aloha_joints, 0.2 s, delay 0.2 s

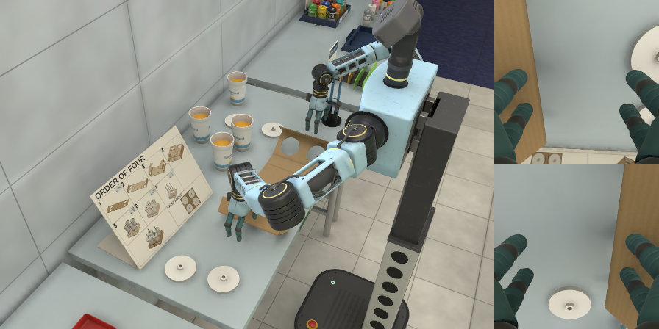R joints 49 75 -77 116 -110 71 132, 371 -314 127, -1 2 -100, -2 100 2, 88, tips 19 -52 131, 19 52 131, -19 52 131, -19 -52 131. L joints 74 75 -105 116 -107 65 135, 369 314 126, -1 -2 -100, 0 100 -2, 88, tips 19 52 131, 19 -52 131, -19 -52 131, -19 52 131. Torso joints 845. Base. Camera -152 1249 1325, 36 -66 -66, -88 -48 0
[1.300, 1.312, -1.829, 2.031, -1.866, 1.139, 2.358, 0.79, 0.019, 0.052, 0.131, 0.019, -0.052, 0.131, -0.019, -0.052, 0.131, -0.019, 0.052, 0.131, 0.862, 1.312, -1.344, 2.027, -1.925, 1.236, 2.306, 0.79, 0.019, -0.052, 0.131, 0.019, 0.052, 0.131, -0.019, 0.052, 0.131, -0.019, -0.052, 0.131, 0.845, 0.000, 0.000, 0.000]

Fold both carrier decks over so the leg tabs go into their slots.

[1.169, 1.287, -1.908, 1.749, -1.548, 0.767, 1.946, 0.78, 0.019, 0.052, 0.131, 0.019, -0.052, 0.131, -0.019, -0.052, 0.131, -0.019, 0.051, 0.131, 0.712, 1.294, -1.369, 1.741, -1.641, 0.886, 1.914, 0.78, 0.019, -0.052, 0.131, 0.019, 0.051, 0.131, -0.019, 0.051, 0.131, -0.019, -0.052, 0.131, 0.845, 0.000, 0.000, 0.000]
